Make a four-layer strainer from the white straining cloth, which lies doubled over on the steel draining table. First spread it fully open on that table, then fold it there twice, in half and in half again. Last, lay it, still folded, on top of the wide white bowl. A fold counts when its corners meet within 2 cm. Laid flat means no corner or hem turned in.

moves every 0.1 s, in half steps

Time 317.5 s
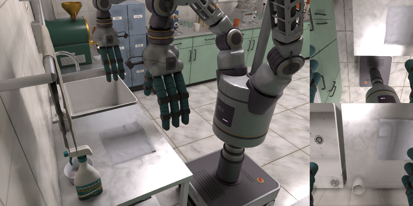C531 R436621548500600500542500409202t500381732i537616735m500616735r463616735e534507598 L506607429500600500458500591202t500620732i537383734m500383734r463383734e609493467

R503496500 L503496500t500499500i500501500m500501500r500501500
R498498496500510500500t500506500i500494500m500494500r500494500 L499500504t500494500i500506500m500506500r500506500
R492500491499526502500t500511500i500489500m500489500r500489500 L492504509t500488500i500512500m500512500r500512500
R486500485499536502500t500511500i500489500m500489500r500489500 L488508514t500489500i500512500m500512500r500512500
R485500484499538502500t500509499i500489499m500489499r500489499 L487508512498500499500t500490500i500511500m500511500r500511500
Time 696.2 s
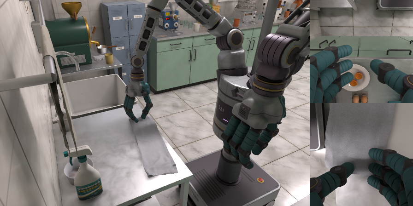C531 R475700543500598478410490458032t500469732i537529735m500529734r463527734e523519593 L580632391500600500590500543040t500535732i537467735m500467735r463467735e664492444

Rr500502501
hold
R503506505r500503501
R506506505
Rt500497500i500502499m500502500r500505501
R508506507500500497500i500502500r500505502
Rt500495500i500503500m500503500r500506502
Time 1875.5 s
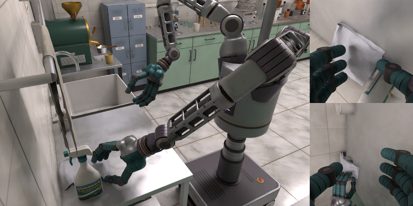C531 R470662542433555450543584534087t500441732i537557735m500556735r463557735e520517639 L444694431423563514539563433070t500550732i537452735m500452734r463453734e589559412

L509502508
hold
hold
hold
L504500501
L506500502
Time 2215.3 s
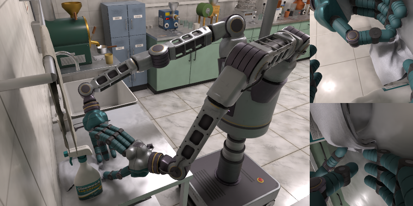C531 R440698454532571437483570570013t500478731i537516733m500519734r463519734e509605556 L445676434409516538508597479200t500615733i537386735m500386735r463386735e576564421

R512496508i500506502e509508492
hold
Ri500506502
Ri500506502
hold
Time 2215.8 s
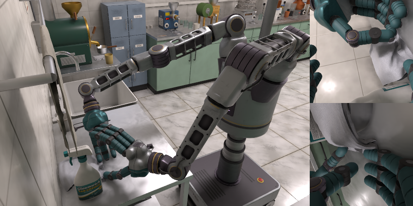C531 R440698454532571437483570570013t500478731i537517734m500519734r463519734e509605556 L444676434409516538508597479201t500616732i537386735m500386735r463386735e576564421

R511498509i500507503e514508472 Lt500504499
R509498511i500508503e516508469 Lt500504498
R509498511
R509496511i500509503e500502506
R509496514i500510503e493502523
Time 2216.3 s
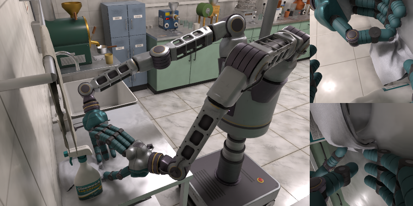C531 R439698455532571437483569570013t500478731i537517734m500519734r463519734e510605553 L445676434409515538508598479201t500616732i537386735m500386735r463386735e576564421

R510496516e493502526 Lt500504499
R510498516e499502513 Lt500505499
R510498516i500510503e504504495
R509498514
R509498511i500511503
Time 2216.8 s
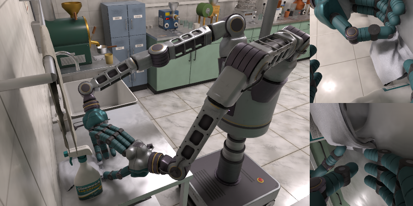C531 R439698456532571437483570569013t500478731i537518734m500519734r463519734e508604558 L444675434409515538508598479202t500616732i537386735m500386735r463386735e576564421

hold
Ri500511503
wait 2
Ri500511503
Ri500511503
Ri500511504 L502498501t500505498
R511500509
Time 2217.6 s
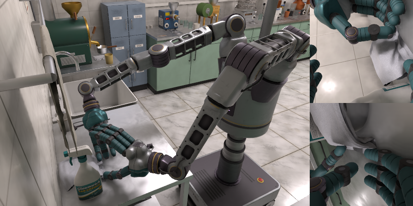C531 R439697456533571437482570569013t500478731i537519735m500519734r463519734e509605557 L444675434409516538508598479202t500616732i537386735m500386735r463386735e576564421

Re503508500
Re505508494 L502498501
R509500511e516512469
R509500511e517512465 L502498501t500504497
R511500512i500512503e503508497
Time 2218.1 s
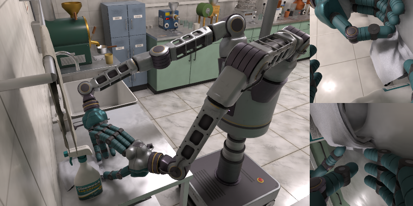C531 R438698457532571437482570569013t500478731i537518735m500519734r463519734e510605554 L444675434409515538508598479202t500617732i537386735m500386735r463386735e576564421

Re493502523
R511500515
R511500515500502497500 Lt500504499
hold
Ri500513503 Lt500503500
hold
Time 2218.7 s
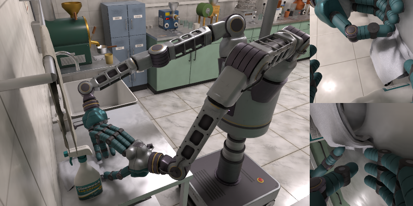C531 R438698458532571437483570569013t500478731i537519735m500519734r463519734e508605558 L445675434409515538508598479202t500617732i537386735m500386735r463386735e576564421

hold
R512498508
R512496508e508506475
R512494508e507504482
R510492506e500502500
R512490508i500510503
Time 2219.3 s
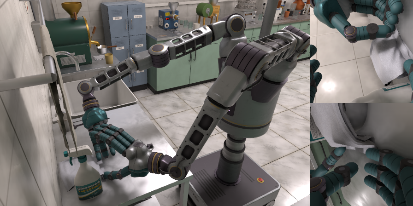C531 R438697457533571437483570569013t500478731i537522735m500519734r463519734e508604557 L444675434409515538508598479202t500617732i537386735m500386735r463386735e576564421

R511488509
R511484509i500507502 L502494504
R512482508i500504501 L503492503
R512478508i500501500 L502490501t500503499
R512474508i500497499 L503490503
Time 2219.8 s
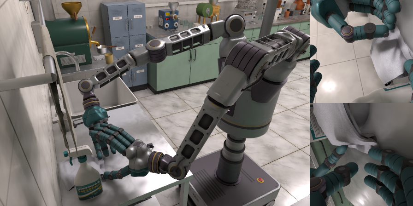C531 R439694458533571437484570570013t500478731i537528737m500519734r463519734e504600567 L445675434409516538508598479202t500618731i537386735m500386735r463386735e577563421

R512472510i500492498 L503488503
R515470513i500492498 L504488501t500499500
R520468523 L507486501t500498501
R525464529e487482558 L511486499
R528462541 L517486493
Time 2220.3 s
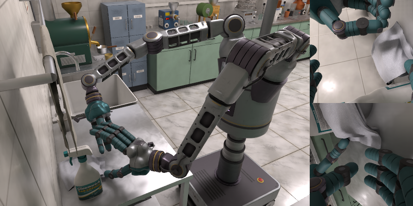C531 R443688461532571437484569570013t500478731i537520735m500519734r463519734e500592583 L446673434409516538508597479202t500618732i537386735m500386735r463386735e577560421

R535460549 L523488488t500499500
R537464558 L532492485
R538466562 L538492477
R537470567e501486572 L546492468
R536474566 L553494464
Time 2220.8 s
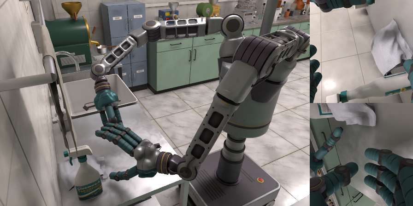C531 R452680476531571437483569570013t500478731i537520735m500519734r463519734e498581608 L454671428409516537508597479202t500617732i537386735m500386735r463386735e582557417

R532480564 L558496463
R527484560 L554496462
R522490557 L547496464
R521492550 L540498469
R518494540 L530496478
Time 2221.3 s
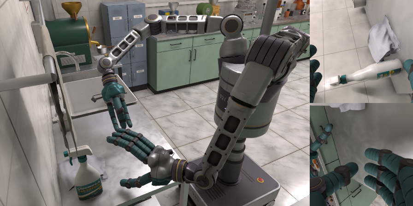C531 R459677491531571437484570570013t500478731i537520735m500519734r463519734e501576625 L467671419409516537508597479202t500617732i537386735m500386735r463386735e588556412

R513494530 L523496486
R510496516
Re500516494
hold
L502496501
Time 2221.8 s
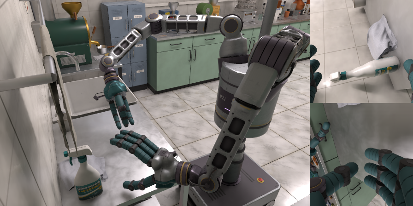C531 R460676495532570437484570570013t500478731i537520735m500519734r463519734e502576629 L469671417409516538508597479202t500617732i537386735m500386735r463386735e590556411

hold
hold
hold
L500496503
hold
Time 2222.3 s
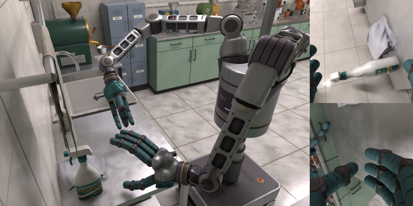C531 R461676495533570437484570570013t500478731i537520735m500519734r463519734e502576629 L469671417409516538508597479202t500617732i537386735m500386735r463386735e590555411

hold
hold
L491496513
L476496527
L459498544
L450500549
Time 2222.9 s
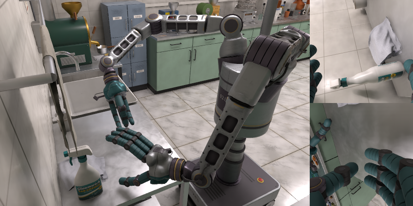C531 R461676495533570437484570570013t500478731i537520735m500519734r463519734e502576629 L463671423409515538508598479202t500617732i537386735m500386735r463386735e587556413

L448500550
L449498546
L455496540
L461498533
L469500523
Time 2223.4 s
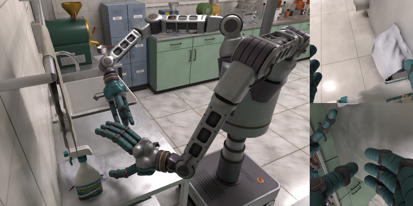C531 R461676495533570437484570570013t500478731i537520735m500519734r463519734e502576629 L451672433409516538508598479202t500617732i537386735m500386735r463386735e580558419

L475502513
L480504504
L487506499
L491506498
L494504498
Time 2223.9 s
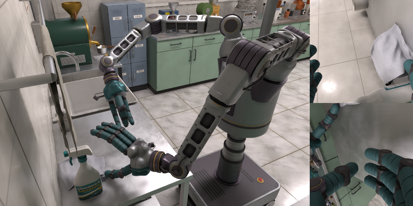C531 R460676495533570437484570570013t500478731i537520735m500519734r463519734e502576629 L446674434409516538508598479202t500617732i537386735m500386735r463386735e577562421

L497502497
L500502500
L500502500
L502502501
L503500500
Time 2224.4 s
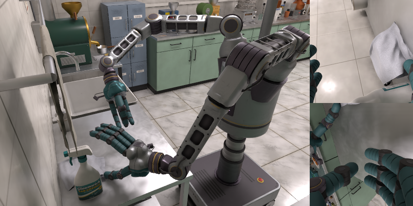C531 R461676495533570437484570570013t500478731i537520735m500519734r463519734e502576629 L445675434409516538508597479202t500616732i537386735m500386735r463386735e577563421

L503500500
L503498500
L503498497
L504496495
L504498495
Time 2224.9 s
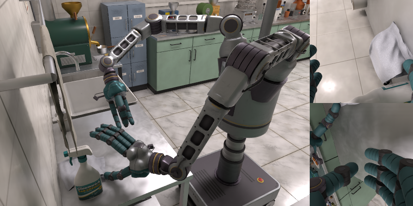C531 R461676495533570437484570570013t500478731i537520735m500519734r463519734e502576629 L445676433409516538508597479201t500616732i537386735m500386735r463386735e577564421

L504496495
L502496494t500502500
L502496494
L504498495
L504498498t500502499
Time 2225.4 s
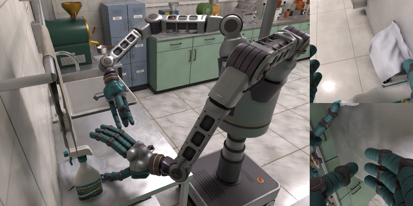C531 R461676495533570437484570570013t500478731i537520735m500519734r463519734e502576629 L446676432409516538508598479201t500615733i537386735m500386735r463386735e577564420

hold
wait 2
L502494501t500503498
L502492501
L502490501
L504490501t500502499
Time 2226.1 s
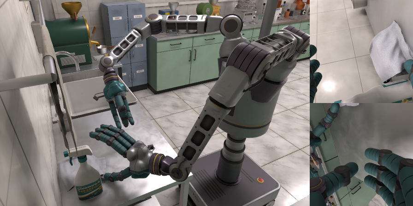C531 R461676495533570437484570570013t500478731i537520735m500519734r463519734e502576629 L446675432409516538508597479202t500618731i537386735m500386735r463386735e577563420

L504490501t500501500
L506488502t500499501
L506486502
L509486502t500498501
L514486499
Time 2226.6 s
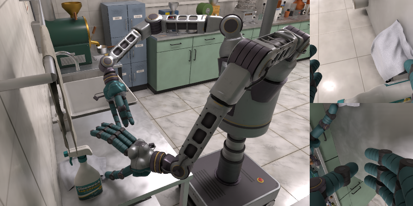C531 R461676495533570437484570570013t500478731i537520735m500519734r463519734e502576629 L447673433409516538508597479202t500617732i537386735m500386735r463386735e578561420

L520488496
L526488488
L536490483
L545490473
L553494466
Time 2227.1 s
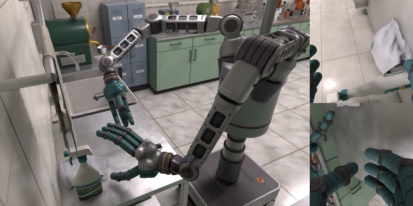C531 R461676495533570437484570570013t500478731i537520735m500519734r463519734e502576629 L455671428409516537509597479202t500617732i537386735m500386735r463386735e582557417

L557496462
L555496461
L550496464
L542498470
L530498478
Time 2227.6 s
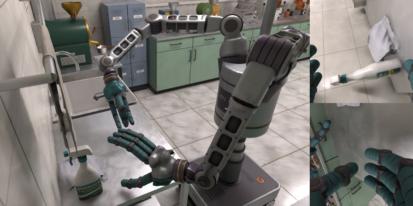C531 R461676495533570437484570570013t500478731i537520735m500519734r463519734e502576629 L468671418409516537509597479202t500617732i537386735m500386735r463386735e589555412

L522496484
L511496494
L504496498
hold
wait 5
L500498503
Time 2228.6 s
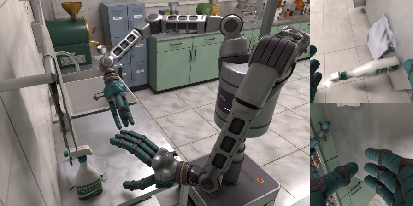C531 R461676494533570437484570570013t500478731i537520735m500519734r463519734e502576628 L470671417409516538508597479202t500617732i537386735m500386735r463386735e590556411

hold
hold
hold
R492502491
R479510479
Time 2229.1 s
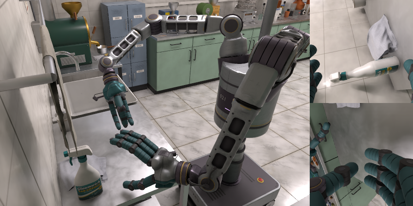C531 R459677493533570437484570569013t500478731i537520735m500519734r463519734e502576628 L469671417409516538508597479202t500617732i537386735m500386735r463386735e590556411

R468520464
R461528456
R460534449e491550416 L502496501
R461536447e494556410
R462536449
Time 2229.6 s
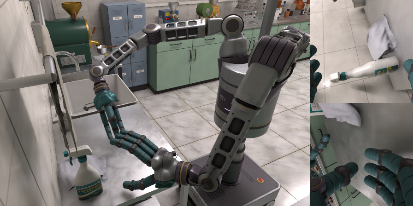C531 R449686481535570437484571569013t500478731i537520735m500519734r463519734e499587608 L469671417409516538508597479202t500617732i537386735m500386735r463386735e590556411

R465534451
R470528458
R475522465
R483512477
R491506486
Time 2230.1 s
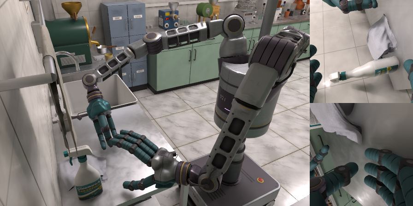C531 R442693472534570437484570569013t500478731i537520735m500519734r463519734e500596588 L469671417409516538508597479202t500617732i537386735m500386735r463386735e590555411

hold
hold
hold
R502496504493510502500
R502494504487518502500
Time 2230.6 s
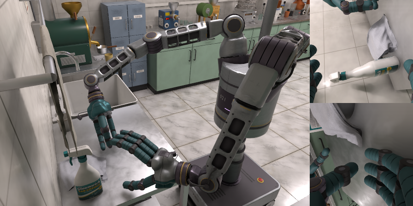C531 R441693471530569434486571569013t500478731i537520735m500519734r463519734e500596591 L469671417409516538508598479202t500617732i537386735m500386735r463386735e590556411

R502494510482522503500
R505490507480522501500 L502494504
R503492505480522501500
R502492504480522501500e515538568 L502496501
R503494505482522500500e519544564
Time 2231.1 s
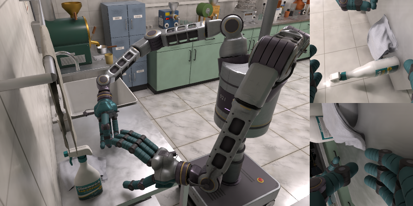C531 R441692472514559420497581559013t500478731i537520735m500519734r463519734e501598614 L469671417409516538508598479202t500617732i537386735m500386735r463386735e590556411

R503494505482522500500
R505492504480524501500
R505494504480522501500
R505494504480522501500
R503494503482522500500 L502496501
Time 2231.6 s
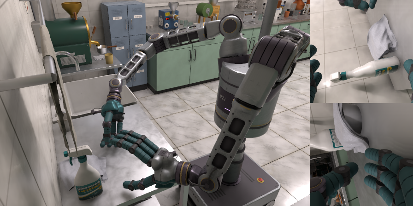C531 R441691472496546411506589546013t500478731i537520735m500519734r463519734e507607630 L470671417409516538508598479202t500617732i537386735m500386735r463386735e590556411

R503494503482522500500
R503494503480522501500
R504496501480522501500
R503494503482520503500
R503494503489512501500
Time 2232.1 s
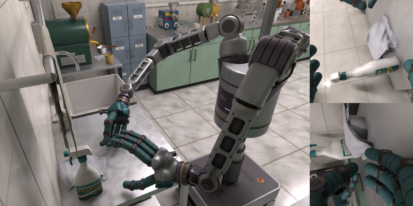C531 R440690472478533408512594531013t500478731i537520735m500519734r463519734e516622640 L469671417409516538508598479202t500617732i537386735m500386735r463386735e590556411

hold
hold
R501498498497500500500
hold
R502496501
